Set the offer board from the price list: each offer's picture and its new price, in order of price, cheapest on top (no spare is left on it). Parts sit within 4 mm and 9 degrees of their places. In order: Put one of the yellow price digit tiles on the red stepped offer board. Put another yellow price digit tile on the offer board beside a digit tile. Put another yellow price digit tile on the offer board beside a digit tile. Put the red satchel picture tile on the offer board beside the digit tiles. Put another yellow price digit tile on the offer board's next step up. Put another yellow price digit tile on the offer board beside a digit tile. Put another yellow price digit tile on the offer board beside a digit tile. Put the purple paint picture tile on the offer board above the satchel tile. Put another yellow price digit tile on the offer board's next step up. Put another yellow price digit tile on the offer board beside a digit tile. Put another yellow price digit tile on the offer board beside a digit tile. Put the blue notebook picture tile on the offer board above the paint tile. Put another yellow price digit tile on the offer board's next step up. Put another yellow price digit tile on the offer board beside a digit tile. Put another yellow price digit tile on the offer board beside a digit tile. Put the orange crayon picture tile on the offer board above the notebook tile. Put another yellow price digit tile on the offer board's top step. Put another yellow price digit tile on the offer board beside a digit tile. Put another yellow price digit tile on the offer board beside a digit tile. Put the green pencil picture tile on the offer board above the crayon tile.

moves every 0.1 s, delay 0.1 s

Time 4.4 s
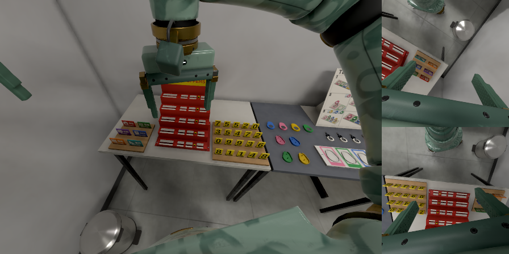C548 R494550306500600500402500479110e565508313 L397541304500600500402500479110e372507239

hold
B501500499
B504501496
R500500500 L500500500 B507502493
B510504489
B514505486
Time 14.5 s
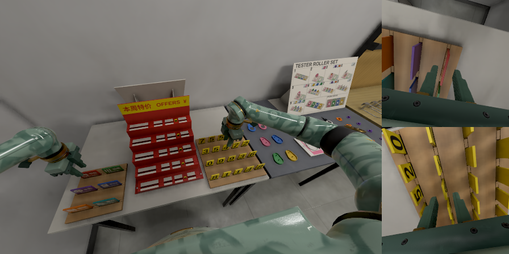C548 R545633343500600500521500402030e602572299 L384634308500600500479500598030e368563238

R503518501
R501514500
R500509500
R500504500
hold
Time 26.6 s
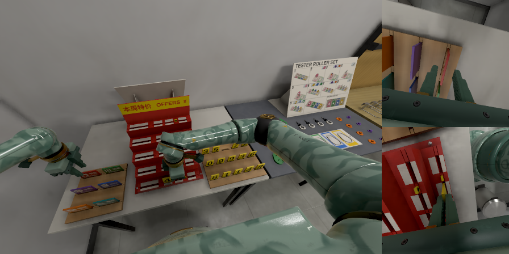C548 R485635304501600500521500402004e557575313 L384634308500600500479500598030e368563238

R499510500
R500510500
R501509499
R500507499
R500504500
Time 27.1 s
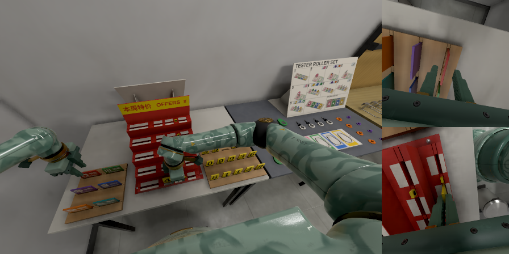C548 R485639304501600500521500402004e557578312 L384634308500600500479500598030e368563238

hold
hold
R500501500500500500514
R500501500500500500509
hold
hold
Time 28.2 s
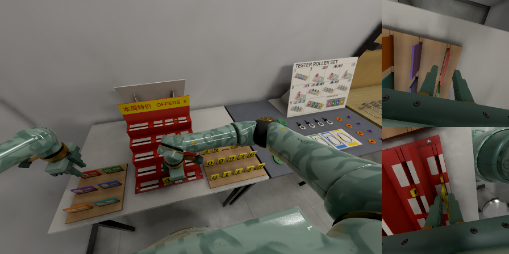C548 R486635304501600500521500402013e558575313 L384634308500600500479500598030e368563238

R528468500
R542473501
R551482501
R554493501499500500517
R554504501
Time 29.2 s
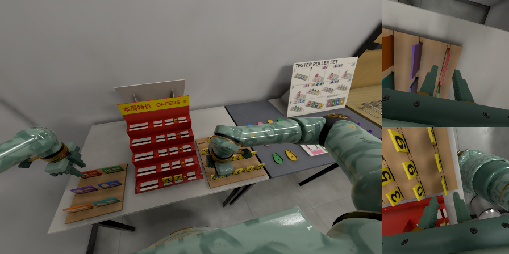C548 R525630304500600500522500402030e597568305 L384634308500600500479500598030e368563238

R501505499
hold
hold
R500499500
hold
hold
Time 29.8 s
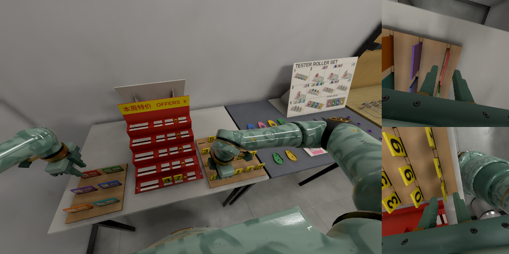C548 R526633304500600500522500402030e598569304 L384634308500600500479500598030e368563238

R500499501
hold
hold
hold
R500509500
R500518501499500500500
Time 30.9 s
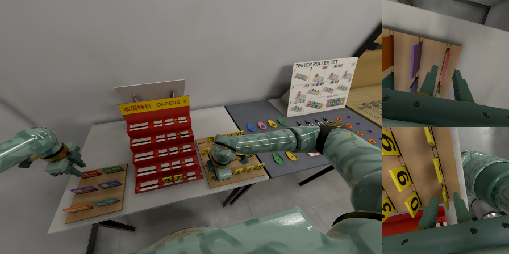C548 R526641305500600499522499402030e597573302 L384634308500600500479500598030e368563238

hold
R500499500500500500470
hold
hold
hold
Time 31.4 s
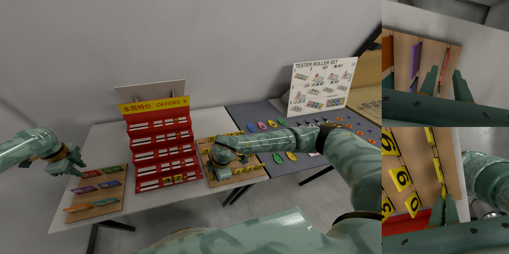C548 R526642305500600499522499402004e597573302 L384634308500600500479500598030e368563238

R501499499
R501495499
R500489500
R496480500
R491472500
R479469501501500500500e480487518
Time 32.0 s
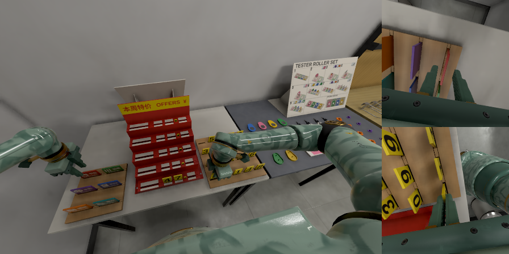C548 R525635305500600499522499402004e596570304 L384634308500600500479500598030e368563238

R468472502
R460484503500500499500
R457497503
R463510503
R472519502501500501500
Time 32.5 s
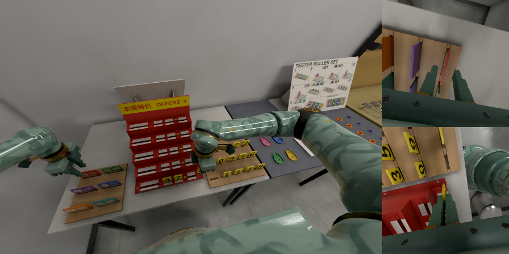C548 R508626306501600499521499402004e580568313 L384633308500600500479500598030e368563238

R484519500
R494513499
R499507500
hold
hold
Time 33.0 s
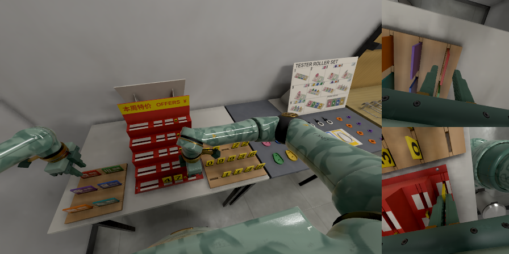C548 R500633307501600500521500402004e572573313 L384633308500600500479500598030e368563238

hold
hold
R501500499
R501501499
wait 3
R500503499 L504501501
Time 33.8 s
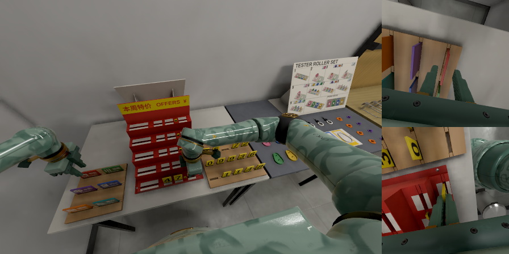C548 R500634307501600500521500402004e572573312 L384633308500600500479500598030e368563238

R500508499501500500500 L508503502
R500510499 L507509501
R500510499 L503515500
R500508500 L500516499
R500507500 L500513499
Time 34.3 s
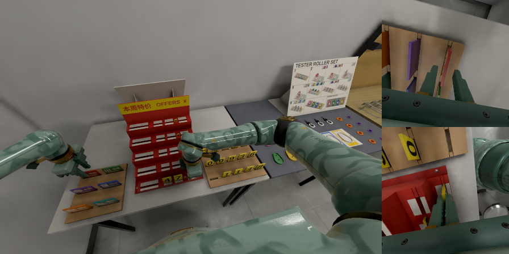C548 R500638307501600501521501402004e572576311 L386638308500600500479500598030e369565240

L500509499
L500504500
L500501500
hold
hold
R500501499500500500514 L500500500500500501470
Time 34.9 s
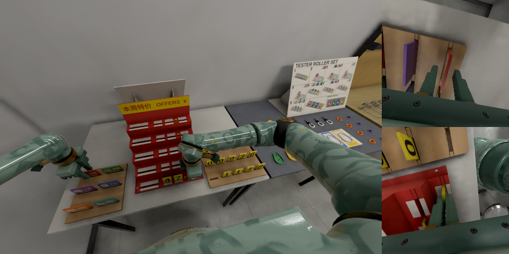C548 R500639307501600501521501402004e572576311 L386642308500600500479500598030e370567240

R500501499500500500509
hold
hold
R501499500 L500498500
R501496500 L500493500
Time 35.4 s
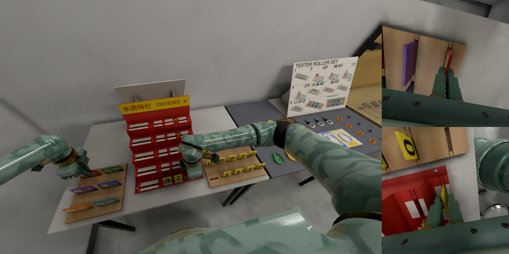C548 R500640307501600501521501402013e572577311 L386642308500600500479500598004e370567240

R500492500 L501486499
R500487500 L506476496
R501482500 L512468491e493482494
R504476504 L526466487500500499500
R507474509 L539469484
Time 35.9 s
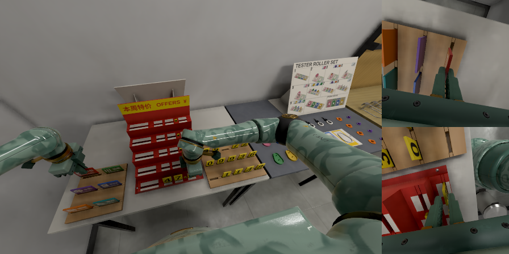C548 R501634307500600501521501402013e572574312 L390631306499600501478499598004e368563238

R514476517 L548477486
R519478525499500500517 L554484489
R522484529 L557490493
R524490531 L558495494
R523498533 L558500495
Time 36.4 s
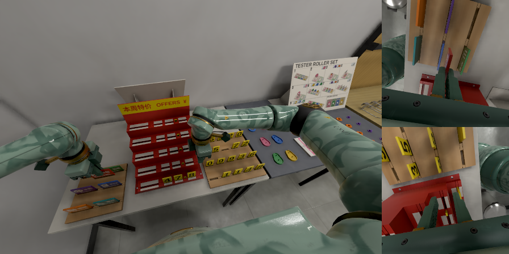C548 R511622320500600500521500402030e583564313 L420621299500600500479500598004e370562246

R521505534 L557504495
R517513532 L556508495
R512518528 L554514495
R506520521500500500500 L545520495
R502520513 L535524495
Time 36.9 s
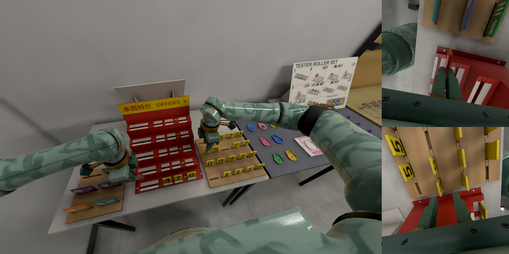C548 R519629336500600499521499402030e586565311 L448627297499600500479500598004e384570264

R499515506 L520522496
R499509502 L508516498
R500504500 L501508499
hold
hold
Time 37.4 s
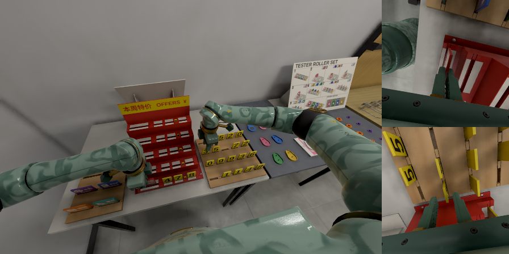C548 R519634338500600500521500402030e585567311 L454635296500600500479500598004e388575265

hold
R499507499 L504501500501500499500
R499514499 L507503501
R500516499 L505505500
R500513499 L502506500
R500509499 L500508499
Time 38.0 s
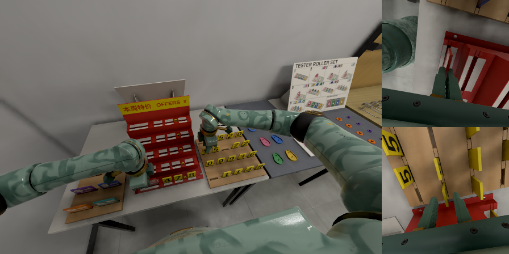C548 R519640338500600499521499402030e584571310 L456636296501600501479500598004e389577265

R500505499 L499510499
L500509500
L500510500
L500510500
hold
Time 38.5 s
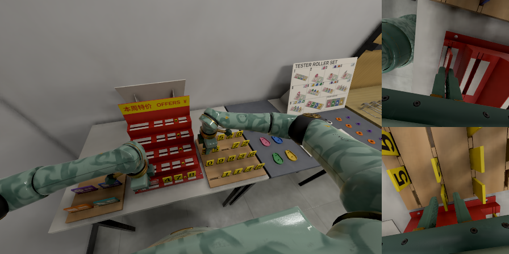C548 R519642338500600500521500402030e584571310 L456639297502600501479499598004e389578265

hold
hold
hold
R500500501
R500500502
hold
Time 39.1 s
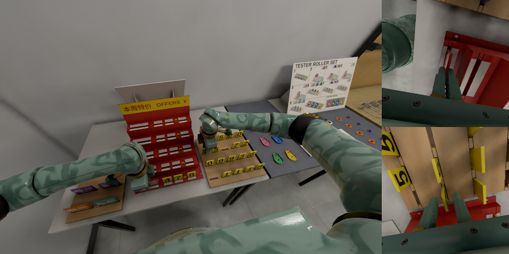C548 R519642338500600500521500402030e584571310 L456639297502600501479499598004e389578264

hold
hold
L500501499
L500495499
L500489500
L500486500
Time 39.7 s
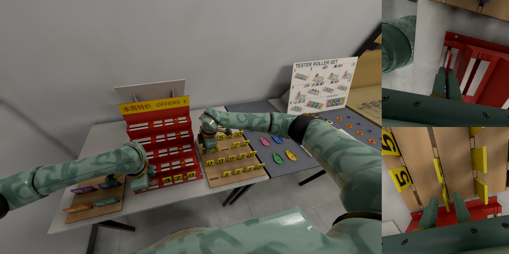C548 R519642338500600500521500402030e584571310 L456638296501600501479499598004e389578264

L500491499
L500497499
hold
hold
L499500500498500506500
L498501500497500512500
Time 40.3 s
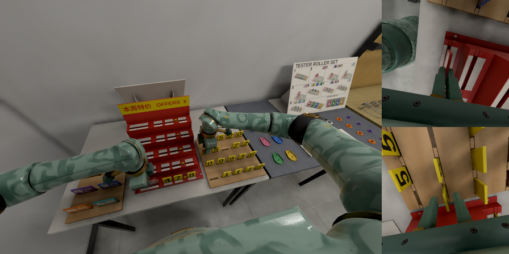C548 R519642338500600500521500402030e584571310 L455635296500600500479500598004e390575267

L499500500498500509500
hold
hold
hold
L500504500500500501500
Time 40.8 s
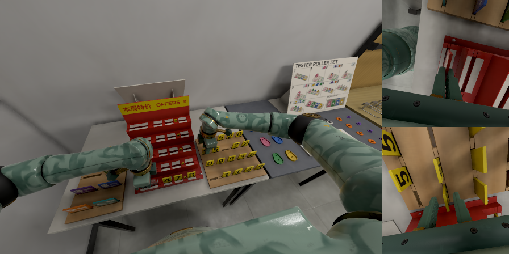C548 R519642338500600500521500402030e584571310 L455635296489599498479500598004e393573271

L500508499
L500509499
L500508499501500500500
L501508499
L500507499
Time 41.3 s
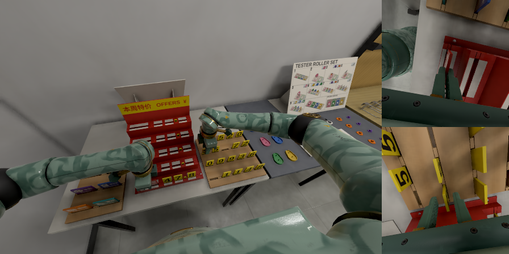C548 R519642338500600500521500402030e584571310 L455639296489599498479499598004e394576270

L500504500
hold
hold
R500500500500500500470 L500500499500500500514
L500500499500500500509
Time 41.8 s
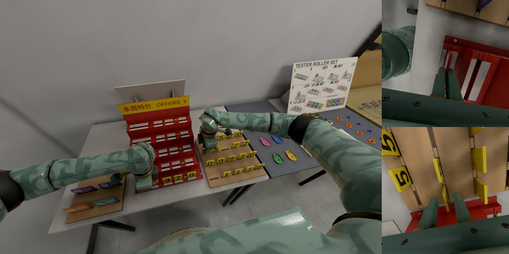C548 R519642338500600500521500402027e584571310 L455641296488599498479499598004e394577270

hold
R500499499
L500498500
R500494500 L501493500
R500488499 L501487500
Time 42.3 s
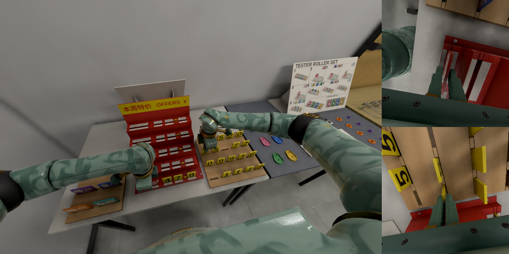C548 R519642338500600500521500402004e584571310 L455641296488599498479499598013e394577270

R500479496 L498478500
R500471491 L493471499e490484502
R495465482 L478469498500500499500
R489464473 L463472497500500498517
R479466469 L452477496500500497500
